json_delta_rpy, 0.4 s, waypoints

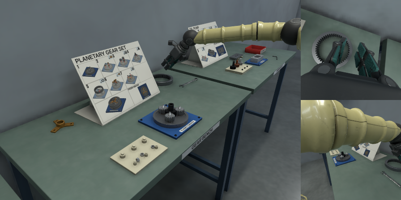R 1018 -533 96, 63 -3 -77, -6 -100 0, 36. Base. Camera 292 634 530, 53 -72 -44, -81 -59 0

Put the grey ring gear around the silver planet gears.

{"arm": {"position": {"x": 9.3, "y": -14.2, "z": -20.9}, "rotation": {"roll": -0.2, "pitch": -0.4, "yaw": -0.1}}, "base": {"forward": 0.1, "left": 0.0, "turn_left": 0.0}}
